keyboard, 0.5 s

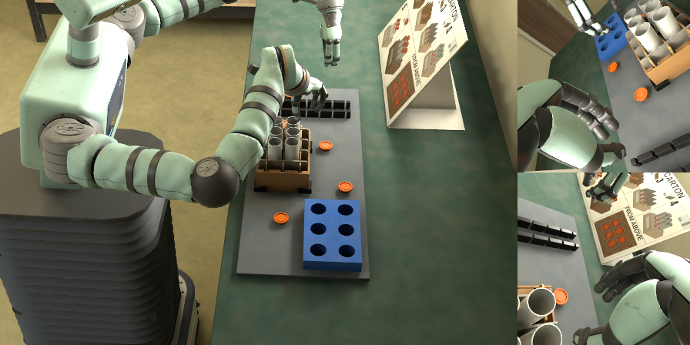R 91 972 1236, -1 100 2, 76 -1 65, 40, tips 13 13 105, 20 65 105, 6 65 105. L 152 972 1438, 0 100 0, -20 0 98, 12, tips 12 -27 104, 20 -52 105, 5 -52 105. Base. Camera 1146, -1 68 73, 100 2 0

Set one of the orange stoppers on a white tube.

R> d6 f6 s6 x1
